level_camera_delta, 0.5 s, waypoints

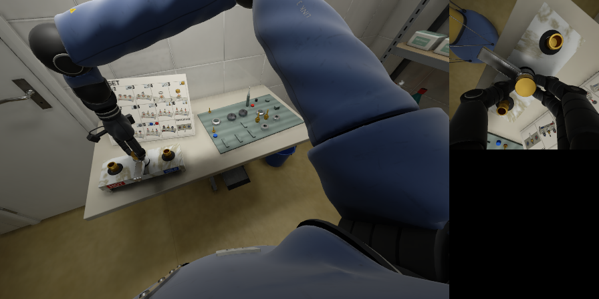R -340 464 372, -1 100 -1, -78 0 63, 31, tips 0 -27 177, 15 27 178, -15 27 179. Base. Camera 592, 0 77 64, 100 0 0

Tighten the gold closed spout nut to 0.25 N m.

R500496501501408500514t500493500i500506499m500507500 B500500500
